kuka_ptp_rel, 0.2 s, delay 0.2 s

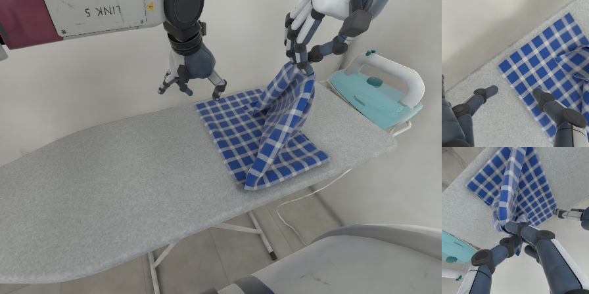R joints 170 66 59 124 -70 -89 -4, 485 -306 1098, 33 0 -94, 51 84 18, 0, tips 0 1 143, 23 -5 144, 0 16 148, -23 21 145. L joints 125 -6 77 66 103 67 -59, 648 -158 964, 26 -22 -94, -64 -77 0, 54, tips 0 36 145, 23 -102 129, 0 -35 146, -23 -102 129. Torso joints 127. Camera 216 -30 1262, 61 -26 -75, -38 -92 0

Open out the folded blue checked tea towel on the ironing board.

R: PTP_REL {A1 0.13, A2 0.12, A3 -0.02, A4 0.00, A5 -0.12, A6 -0.02, A7 0.22}
L: PTP_REL {A1 -0.09, A2 -0.29, A3 -0.01, A4 -0.49, A5 0.04, A6 0.06, A7 -0.20}
L: GRIP(53.8)
